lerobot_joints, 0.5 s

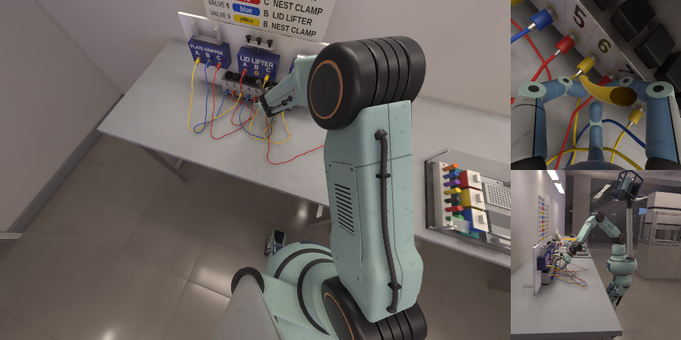R joints -34 44 95 -107 14 -153, 584 348 42, 62 19 -76, 31 -95 1, 24, tips 0 -20 132, 17 10 133, -18 10 133. Torso joints 285. Base. Head 18 68. Camera 26 228 661, 35 12 -93, 31 -95 0
{"j1.pos": -33.6, "j2.pos": 44.0, "j3.pos": 94.6, "j4.pos": -107.4, "j5.pos": 14.5, "j6.pos": -153.1, "grip.pos": 17, "thumb_x.pos": 0.0, "thumb_y.pos": -20.0, "thumb_z.pos": 132.3, "index_x.pos": 17.4, "index_y.pos": 10.4, "index_z.pos": 132.9, "middle_x.pos": -17.7, "middle_y.pos": 10.2, "middle_z.pos": 133.0, "t1.pos": 285.3, "forward.pos": 0.0, "left.pos": 0.0, "turn_left.pos": 0.0, "pan.pos": 18.2, "tilt.pos": 68.1}

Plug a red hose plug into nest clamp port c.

{"j1.pos": -34.7, "j2.pos": 40.6, "j3.pos": 98.0, "j4.pos": -106.0, "j5.pos": 15.2, "j6.pos": -153.8, "grip.pos": 17, "thumb_x.pos": 0.0, "thumb_y.pos": -20.0, "thumb_z.pos": 132.3, "index_x.pos": 17.6, "index_y.pos": 10.6, "index_z.pos": 133.0, "middle_x.pos": -16.9, "middle_y.pos": 10.3, "middle_z.pos": 132.9, "t1.pos": 285.4, "forward.pos": -0.1, "left.pos": 0.0, "turn_left.pos": 0.0, "pan.pos": 18.1, "tilt.pos": 68.1}
